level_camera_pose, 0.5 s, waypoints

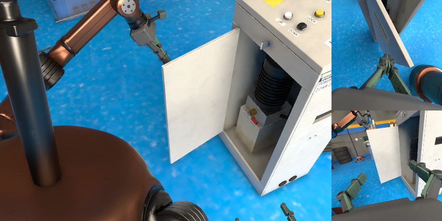R 241 931 333, -25 7 97, 96 -9 26, 138. L -42 753 853, 44 90 -1, -10 4 -99, 0. Camera 1523, -4 78 63, 100 5 0
R560733333475507597596491526138 L490688463544590499490504401000

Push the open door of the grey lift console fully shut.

L495688455544590499490504401000
